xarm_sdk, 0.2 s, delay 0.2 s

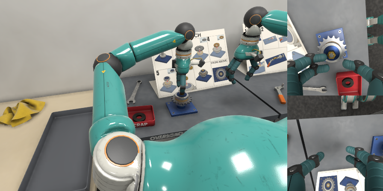R 445 -278 144, 0 0 -100, 0 100 0, 48, tips 0 -33 145, 12 32 147, -12 32 147. L 477 -39 110, 0 0 -100, -96 28 0, 28, tips 0 23 129, 12 -24 131, -12 -18 129. Base. Camera -152 200 515, 83 -10 -54, -16 -98 -7
right.set_servo_cartesian([444.7, -278.3, 143.6, 179.8, 0.2, 179.7])
right.set_gripper_position(327)
right.move_thumb(0.0, -33.4, 145.4)
right.move_index(11.5, 32.2, 146.7)
right.move_middle(-11.5, 32.2, 146.5)
left.set_servo_cartesian([477.0, -39.2, 110.2, -179.9, 0.1, -106.2])
left.set_gripper_position(186)
left.move_thumb(0.0, 23.3, 129.4)
left.move_index(11.5, -24.2, 130.8)
left.move_middle(-11.5, -18.4, 128.7)
base.move(0.0, 0.0, 0.0)

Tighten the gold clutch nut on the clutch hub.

right.set_servo_cartesian([444.7, -277.6, 143.7, 179.8, 0.2, 179.7])
right.set_gripper_position(328)
right.move_thumb(0.0, -33.9, 145.5)
right.move_index(11.5, 32.5, 146.8)
right.move_middle(-11.5, 32.3, 146.7)
left.set_servo_cartesian([451.1, 8.3, 144.9, -179.7, -0.1, -91.3])
left.set_gripper_position(295)
left.move_thumb(0.0, 31.0, 129.9)
left.move_index(11.5, -29.7, 130.2)
left.move_middle(-11.5, -30.1, 130.6)
base.move(0.1, 0.2, 0.0)
